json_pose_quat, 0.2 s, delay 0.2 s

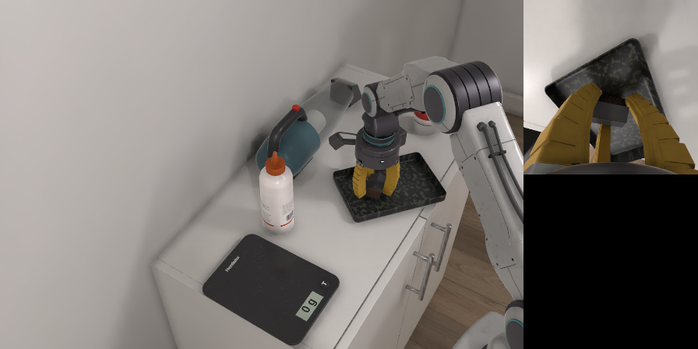R 461 -305 819, 0 0 -100, 61 -79 0, 45. Camera 133 517 1768, 42 -55 -72, -82 -56 -5
{"arm": {"position": [0.461, -0.305, 0.819], "rotation": [0.002, -0.946, -0.323, 0.001], "gripper": 0.045}}

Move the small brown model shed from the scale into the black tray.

{"arm": {"position": [0.461, -0.304, 0.814], "rotation": [0.002, -0.948, -0.319, 0.001], "gripper": 0.058}}
